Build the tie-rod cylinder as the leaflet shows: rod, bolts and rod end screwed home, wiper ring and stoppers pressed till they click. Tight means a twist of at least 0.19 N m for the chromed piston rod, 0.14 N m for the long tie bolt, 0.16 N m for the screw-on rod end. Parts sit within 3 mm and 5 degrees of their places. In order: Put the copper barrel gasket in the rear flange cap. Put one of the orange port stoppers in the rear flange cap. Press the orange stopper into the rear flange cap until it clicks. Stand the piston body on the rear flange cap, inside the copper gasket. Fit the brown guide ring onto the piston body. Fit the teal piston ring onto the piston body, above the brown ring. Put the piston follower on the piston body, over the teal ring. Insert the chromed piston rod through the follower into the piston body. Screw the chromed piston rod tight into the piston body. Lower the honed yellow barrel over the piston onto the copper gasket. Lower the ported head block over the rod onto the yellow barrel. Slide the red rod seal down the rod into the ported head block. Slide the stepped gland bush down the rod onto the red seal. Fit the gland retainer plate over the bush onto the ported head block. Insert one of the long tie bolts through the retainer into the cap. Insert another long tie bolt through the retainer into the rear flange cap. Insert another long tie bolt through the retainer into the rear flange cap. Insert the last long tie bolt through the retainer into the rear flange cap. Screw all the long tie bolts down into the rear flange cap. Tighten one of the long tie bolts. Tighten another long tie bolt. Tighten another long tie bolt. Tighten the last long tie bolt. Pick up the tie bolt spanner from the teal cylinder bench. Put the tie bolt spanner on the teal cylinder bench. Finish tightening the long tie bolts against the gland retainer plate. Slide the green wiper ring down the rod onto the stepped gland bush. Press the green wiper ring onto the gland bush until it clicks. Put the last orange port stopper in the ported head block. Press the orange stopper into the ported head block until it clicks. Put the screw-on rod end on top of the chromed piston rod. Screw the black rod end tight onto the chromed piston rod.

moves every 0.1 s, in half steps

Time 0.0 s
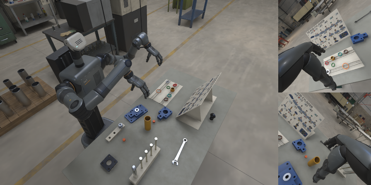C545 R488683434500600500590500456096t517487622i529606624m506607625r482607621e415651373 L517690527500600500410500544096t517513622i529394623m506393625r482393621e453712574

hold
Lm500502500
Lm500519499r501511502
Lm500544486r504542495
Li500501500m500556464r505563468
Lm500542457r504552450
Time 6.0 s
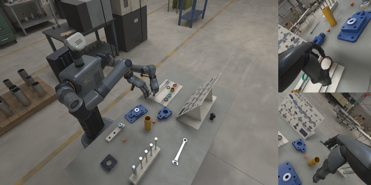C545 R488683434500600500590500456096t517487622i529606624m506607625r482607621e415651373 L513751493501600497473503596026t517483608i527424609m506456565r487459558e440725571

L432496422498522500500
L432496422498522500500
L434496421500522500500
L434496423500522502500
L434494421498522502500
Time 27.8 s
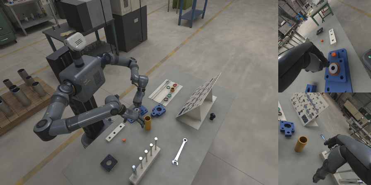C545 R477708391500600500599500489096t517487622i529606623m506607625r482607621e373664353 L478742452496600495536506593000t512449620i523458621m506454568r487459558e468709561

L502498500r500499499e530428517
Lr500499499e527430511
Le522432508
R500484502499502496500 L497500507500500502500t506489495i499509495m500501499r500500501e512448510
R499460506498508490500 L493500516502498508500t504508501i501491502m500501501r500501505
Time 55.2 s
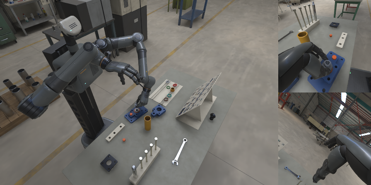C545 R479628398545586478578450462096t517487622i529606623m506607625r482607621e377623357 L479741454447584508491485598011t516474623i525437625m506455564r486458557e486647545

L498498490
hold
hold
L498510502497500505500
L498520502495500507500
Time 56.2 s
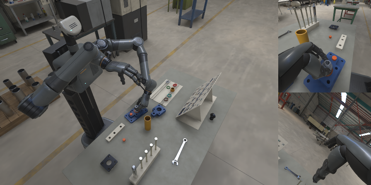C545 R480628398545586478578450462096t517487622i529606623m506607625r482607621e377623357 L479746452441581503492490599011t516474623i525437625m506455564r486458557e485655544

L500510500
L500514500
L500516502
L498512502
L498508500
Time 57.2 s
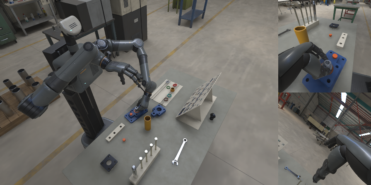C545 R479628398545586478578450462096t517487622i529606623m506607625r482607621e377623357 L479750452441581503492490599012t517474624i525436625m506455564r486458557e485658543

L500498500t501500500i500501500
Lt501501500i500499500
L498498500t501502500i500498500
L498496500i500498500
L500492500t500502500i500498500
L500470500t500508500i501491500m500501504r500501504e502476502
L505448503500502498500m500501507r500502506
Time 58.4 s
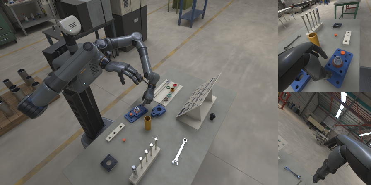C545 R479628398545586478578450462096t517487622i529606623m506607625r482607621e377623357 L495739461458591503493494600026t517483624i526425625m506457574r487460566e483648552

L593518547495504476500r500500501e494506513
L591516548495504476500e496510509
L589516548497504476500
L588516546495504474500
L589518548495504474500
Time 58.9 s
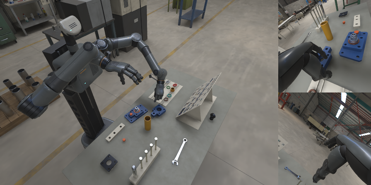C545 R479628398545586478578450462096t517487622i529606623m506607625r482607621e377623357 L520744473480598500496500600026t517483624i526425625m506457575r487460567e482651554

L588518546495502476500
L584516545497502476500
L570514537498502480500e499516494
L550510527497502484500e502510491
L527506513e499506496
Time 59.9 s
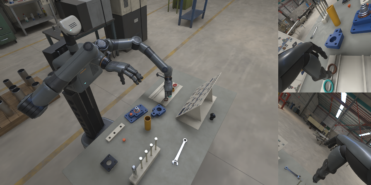C545 R479628398545586478578450462096t517487622i529606623m506607625r482607621e377623357 L542748485499600498497502600026t517483624i526424625m506457575r487460567e482657553

L505498493515484513500
L505498493517480515500
L504500491518478517500t500501500
L505500493518478517500
L503500493515482513500
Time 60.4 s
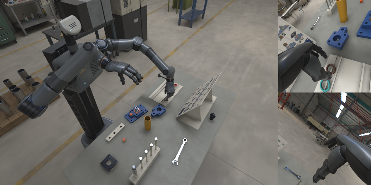C545 R479628398545586478578450462096t517487622i529606623m506607625r482607621e377623357 L543748483483598511480486597030t516486624i526422625m506457575r487460567e485655545

L504500497512488508500
L502498500507492505500
hold
hold
L500500500
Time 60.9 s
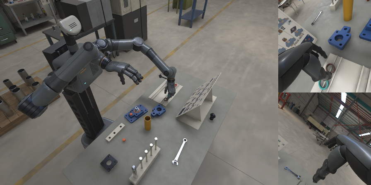C545 R479628398545586478578450462096t517487622i529606623m506607625r482607621e377623357 L543748483478596515474479594030t516486624i526422625m506457575r487460567e486654543

L500502500500500498500
L500514502496494491500
L501528506495488483500e494494524
L502532510494486479500e494490524
L502532508494486481500e495492517
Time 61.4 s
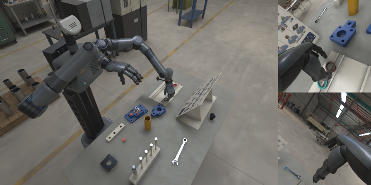C545 R479628398545586478578450462096t517487622i529606623m506607625r482607621e377623357 L544754485489599510464486592030t516486624i526422625m506457575r487460567e485653546

L501528504496492489500
L500526500
L500522500
L500516500
L500510500
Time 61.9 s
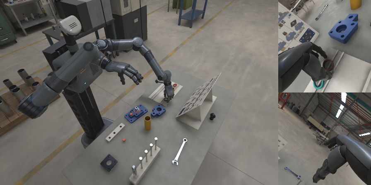C545 R480628398545586478578450462096t517487622i529606623m506607625r482607621e377623357 L544760485492599509462488592030t516486624i526422625m506457575r487460567e484656546

L500506500
hold
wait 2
L500502500t500495500i499506500
L500504500
L500504500t500495500
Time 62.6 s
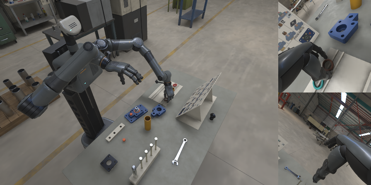C545 R479628398545586478578450462096t517487622i529606623m506607625r482607621e377623357 L544760485492599509462489592027t517485624i526426625m506457575r487460567e484657546

Lt500495500i499506500
Li499506500
Lt500495500i499507500
Lt501498499i500503499
Lt501493499i500506498m500500499r500500499
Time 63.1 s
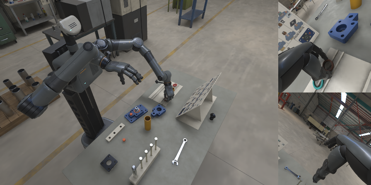C545 R479628398545586478578450462096t517487622i529606623m506607625r482607621e377623357 L544760485492599509462488592024t516485624i525432626m506457575r487460567e484657546

Lt501488498i499509497m500500497r500500497
Lt501485498i499511497
L500500500m500500497r500500497
L500480498m500500497r500500497
L497456496498502498500i499511497m500500497r500500497
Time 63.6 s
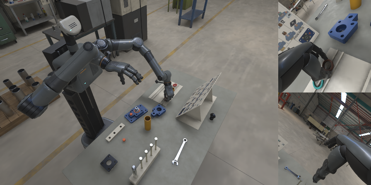C545 R479628398545586478578450462096t517487622i529606623m506607625r482607621e377623357 L544759485492599509462488592021t515483623i525433625m506457571r487460563e484655547

L475440488496506499500m500500497r500500497
L449442477496510499500t503491499i500508498m500500497r500500497e494444530
L428458467495514497500t503492499i500507498m500500497e492448520
L415474462495514497500t503491499i500508498m500500497r500499498e493458516
L410484458496512499500t502489499i499510498r500499498e494462509
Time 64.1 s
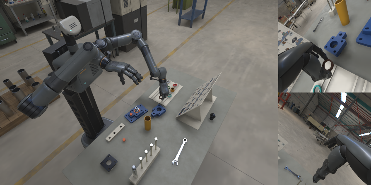C545 R479628398545586478578450462096t517487622i529606623m506607625r482607621e377623357 L530747478495600506471493595022t516483623i525433625m506456566r487459559e482643553

L412484458496512499500t501488499i499511497m500499498
L410486458494512499500t501487498i499512496r500499499
L409486461494512499500t502488498
L409486461496512499500m500499499r500499499
L410484458496512499500i499512497
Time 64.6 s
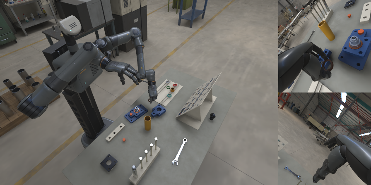C545 R479628398545586478578450462096t517487622i529606623m506607625r482607621e377623357 L506742466498600502482497598022t515482623i525433625m506455564r487458557e480640557

L413484460494512499500
L413484460494514499500
L412486458494514499500
L417492461496512499500
L442510473496510499500
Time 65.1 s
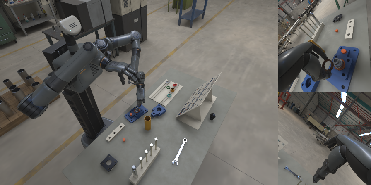C545 R479628398545586478578450462096t517487622i529606623m506607625r482607621e377623357 L484738456499600498492502600022t516482623i525433625m506455563r486457556e479649559

L469526486496508499500
L487522494
L496508499498502500500
hold
hold
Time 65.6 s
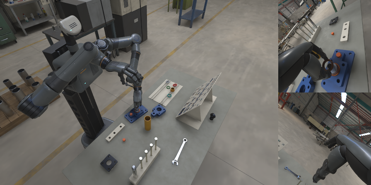C545 R480628398545586478578450462096t517487622i529606623m506607625r482607621e377623357 L478742452500600496497504600022t516482623i525433625m506455563r486457556e480654558

L502510500509500502500
L506518497515500503500
L503514495511500502500
L502508498504500501500
L500508498
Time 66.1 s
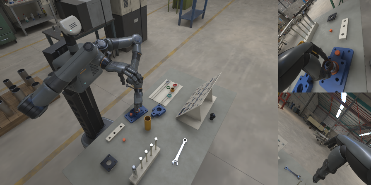C545 R480628398545586478578450462096t517487622i529606623m506607625r482607621e377623357 L479745452498600503497497600022t516482623i525433625m506455563r486457556e482653553

L498512500
L498518500
L500520500
L500518500
L500512500
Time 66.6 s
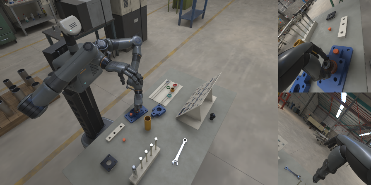C545 R480628398545586478578450462096t517487622i529606623m506607625r482607621e377623357 L479749452498600503497497600022t516482623i525432625m506455563r486457556e482656552

hold
hold
hold
hold
Lt502494500i500507499
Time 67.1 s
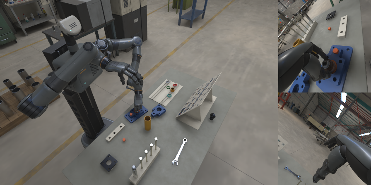C545 R479628398545586478578450462096t517487622i529606623m506607625r482607621e377623357 L479750452498600503497497600022t516482623i525432625m506455563r486457556e482657552

L500498502t499500500i500500501
Lt500501500i500499500
L500498500t500502500i500499500
L500496500t500502500i500499499
L500492500t500503500i500498499
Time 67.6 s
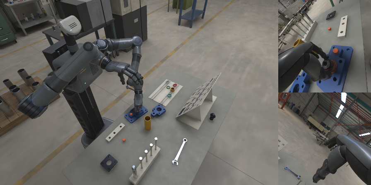C545 R479628398545586478578450462096t517487622i529606623m506607625r482607621e377623357 L479749452498600503497497600025t516484623i526430626m506455563r486457556e482656553

L500476500500496500500t501506500i501490499m500501504r500501504
L500460502502490498500t501504500m500502507r500502506e498476511
L507458505502480498500t501501500m500502507r500503507
L516466511504470497500i500498500m500500507r500501506
L528482519506464497500r500500504
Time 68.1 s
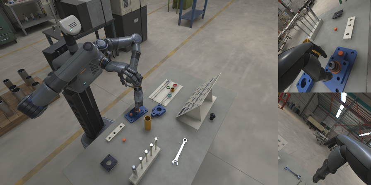C545 R479628398545586478578450462096t517487622i529606623m506607625r482607621e377622357 L480741453499600504483495598033t516488623i527420625m506457571r487460564e481653556

L539494523506462497500m500499503
L546502526506464497500m500500502r500500502
L548506529507464497500r500500501
L548506529507464497500
L548506529507464497500
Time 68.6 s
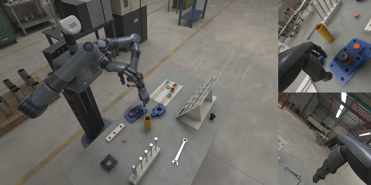C545 R479628398545586478578450462096t517487622i529606623m506607625r482607621e377622357 L493741461499599510450490586032t516487623i527420625m506456575r487460567e478655560

L548506527507464497500
L548506527508464498500
L548506529506464499500e503496495
L548506529506464497500
L548506529507464497500
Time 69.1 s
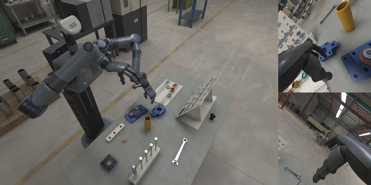C545 R479628398545586478578450462096t517487622i529606623m506607625r482607621e377623357 L506743469496599516423487563032t516487623i527420625m506456575r487460567e478655560

L546506528508466498500
L548506527507466497500
L550506529507464497500
L550506529507464497500
L548506529508464498500
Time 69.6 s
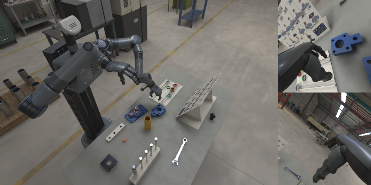C545 R479628398545586478578450462096t517487622i529606623m506607625r482607621e377623357 L519745477492598520407485533032t516487623i527420625m506456575r487460567e480657557

L548506529507464497500
L548506529507464497500
L548506529508464498500e510506476
L548504529507464497500e510502476
L548504529507464497500
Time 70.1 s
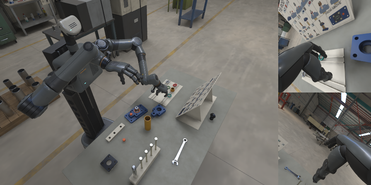C545 R479628398545586478578450462096t517487622i529606623m506607625r482607621e377623357 L532746486486596523401486498032t517487623i527420625m506456575r487460567e482659552

L548508529507464497500
L550506529506464497500
L548506529506466497500
L548506529507466497500
L547506530508466498500
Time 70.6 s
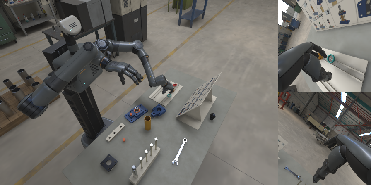C545 R479628398545586478578450462096t517487622i529606623m506607625r482607621e377623357 L544748493480595523406488468032t517487623i527420625m506456575r487460567e484663544

L539504523506470499500
L528502517506480497500
L514500509504490497500
hold
L500500500
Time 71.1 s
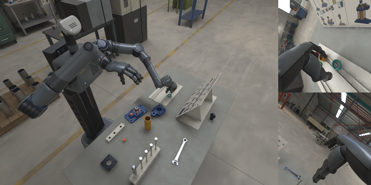C545 R479628398545586478578450462096t517487622i529606623m506607625r482607621e377623357 L552749498476594523414491449032t517487623i527420625m506456575r487460567e485665538

hold
hold
L499508494495506497500
L498514490493514493500
L498516490492518491500e498496519
